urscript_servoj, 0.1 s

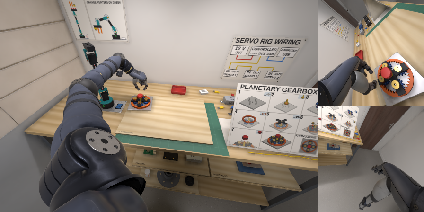R joints 38 123 -29 123 107 -52 18, 388 -434 268, 0 0 -100, 100 0 0, 96, tips 15 -12 123, 21 106 124, 4 106 125, -13 107 122, -28 104 102. L joints 44 80 -34 46 114 -78 -83, 450 696 100, 9 10 -99, -78 63 -1, 12, tips 16 -28 123, 16 -66 124, 6 -44 73, -10 -40 65, -21 -39 58. Torso joints 585. Base. Head 52 40. Camera 103 67 546, 47 60 -64, 79 -62 0
servoj([0.6679, 2.1383, -0.5069, 2.1544, 1.8737, -0.9005, 0.3207]) # right
rq_move(0) # right
set_thumb([0.015, -0.012, 0.123]) # right
set_index([0.021, 0.106, 0.124]) # right
set_middle([0.004, 0.106, 0.125]) # right
set_ring([-0.013, 0.107, 0.122]) # right
set_little([-0.028, 0.104, 0.102]) # right
servoj([0.7641, 1.3973, -0.5993, 0.8009, 1.9818, -1.3585, -1.4437]) # left
rq_move(224) # left
set_thumb([0.016, -0.028, 0.123]) # left
set_index([0.016, -0.066, 0.124]) # left
set_middle([0.006, -0.044, 0.073]) # left
set_ring([-0.010, -0.040, 0.065]) # left
set_little([-0.021, -0.039, 0.058]) # left
set_torso([0.585])
set_base([0.000, 0.000, 0.0000])
set_head([0.9052, 0.6963])

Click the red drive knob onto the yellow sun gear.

servoj([0.5560, 1.5625, -0.6249, 1.0378, 2.1436, -1.0720, -1.1496]) # left
rq_move(211) # left
set_thumb([0.015, -0.023, 0.124]) # left
set_index([0.015, -0.071, 0.125]) # left
set_middle([0.006, -0.044, 0.074]) # left
set_ring([-0.011, -0.040, 0.066]) # left
set_little([-0.021, -0.039, 0.059]) # left
set_base([0.000, 0.000, 0.0003])
